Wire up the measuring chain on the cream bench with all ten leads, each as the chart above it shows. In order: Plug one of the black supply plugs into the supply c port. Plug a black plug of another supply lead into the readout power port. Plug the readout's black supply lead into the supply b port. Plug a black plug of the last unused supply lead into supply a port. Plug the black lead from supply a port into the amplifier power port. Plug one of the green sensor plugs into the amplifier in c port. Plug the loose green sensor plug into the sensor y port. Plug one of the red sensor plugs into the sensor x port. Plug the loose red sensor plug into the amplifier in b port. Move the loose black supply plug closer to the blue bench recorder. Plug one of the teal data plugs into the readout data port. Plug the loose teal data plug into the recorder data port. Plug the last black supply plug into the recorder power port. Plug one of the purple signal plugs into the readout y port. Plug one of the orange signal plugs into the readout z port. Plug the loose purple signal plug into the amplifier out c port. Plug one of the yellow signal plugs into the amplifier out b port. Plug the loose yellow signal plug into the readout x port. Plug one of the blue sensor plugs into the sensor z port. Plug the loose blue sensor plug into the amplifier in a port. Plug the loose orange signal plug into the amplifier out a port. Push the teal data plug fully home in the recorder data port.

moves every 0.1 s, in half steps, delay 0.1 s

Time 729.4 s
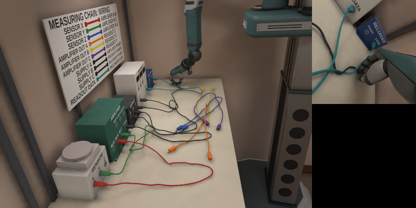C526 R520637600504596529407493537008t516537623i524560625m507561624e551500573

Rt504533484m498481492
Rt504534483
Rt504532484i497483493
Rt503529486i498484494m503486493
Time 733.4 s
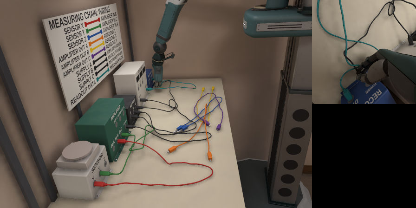C526 R489629591482571568490567427010t516534625i524558626m507559626e540497555

R500500500t499507498i499496499
Rm500496498
hold
Rt499508498m500495498
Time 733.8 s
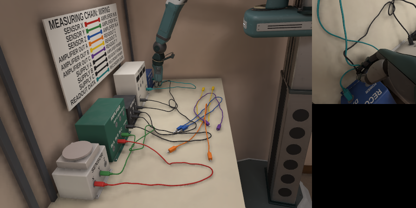C526 R489629591482571568490567427010t516534625i524558626m506559626e540497555

Rt500516495i499492497m499492497
Rt501525490i498488495m499488494
Rt502530487i497485494m499485493
hold
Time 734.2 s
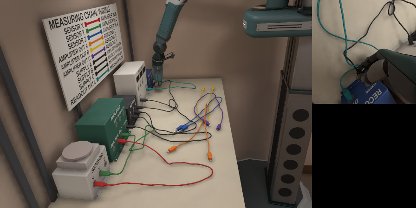C526 R489629591482571568490567427008t516535625i524558626m506558626e540497555

hold
hold
hold
R494498500501500502500
R487498500
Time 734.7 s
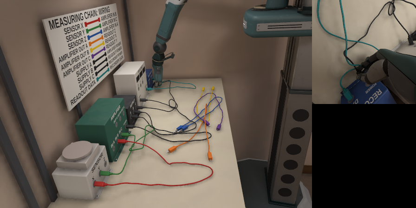C526 R488629591481571568490568427008t516535625i524558626m506558626e540497555

R485498500501502502500
R485498500501502502500
R487500500
R488500502501500502500
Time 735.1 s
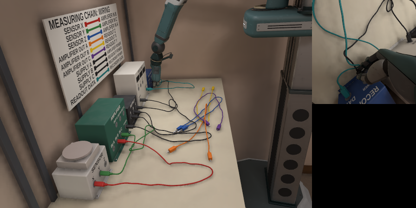C526 R485629591481570568488567427008t516535625i524558626m506558626e539498554

R490500501
R492500500
R492498502
Rt503532485i496483493m499484491
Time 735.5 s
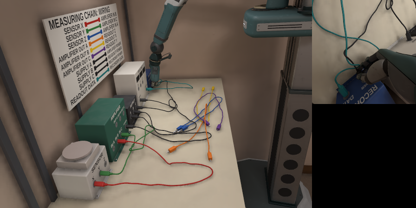C526 R484629591481570568488568427008t517535625i524558626m506558626e539499554

R494498502t503535483i496482492m499482490
Rt504538480i496480491m498480489
hold
hold
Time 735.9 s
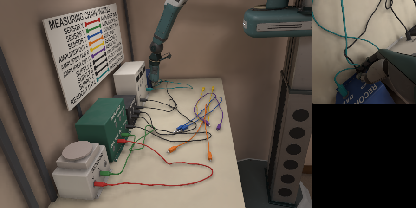C526 R484629591481570568488567427007t517536624i522558626m506558626e539499554

Rt503538480i498479491
hold
hold
hold
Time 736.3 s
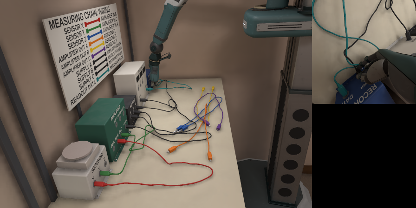C526 R484629591481570568488567427007t517535625i530557625m505558626e539499554

hold
Rt504538480i489483493m500479489
hold
Ri491480491
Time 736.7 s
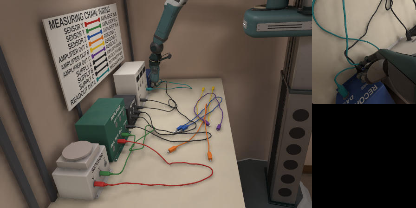C526 R484629591481571568489567427007t515538624i526560627m505559627e539500554

Ri494476490
hold
hold
hold
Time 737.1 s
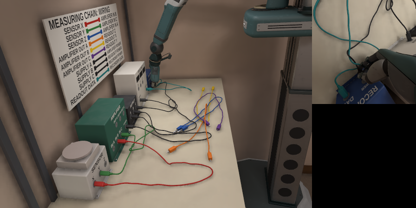C526 R484629591481571568489567427007t515538624i523561627m505559627e539500554

hold
hold
R492496507
R488494508
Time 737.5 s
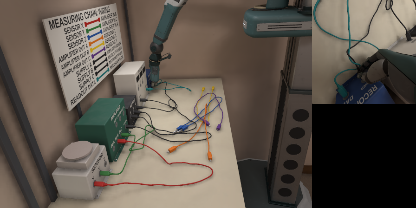C526 R484629591481571568489567427007t516538624i521561627m506560627e539500554

R484494509
R480494510501500502500
R478494511
R478494511
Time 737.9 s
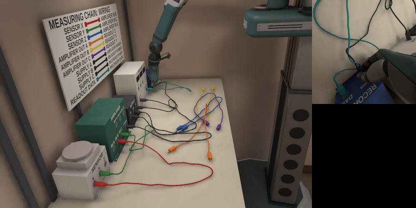C526 R482629591481571568489567427006t520539624i521561627m506560627e539501554

R480494510
R480494510
hold
hold
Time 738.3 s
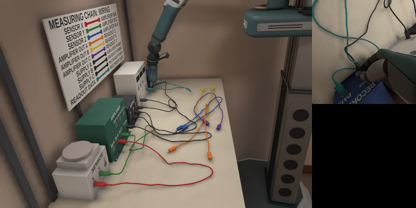C526 R481628591482571568490567427006t523540624i521561627m506559627e539501554

hold
R494496508
R502498506
R502498506
hold
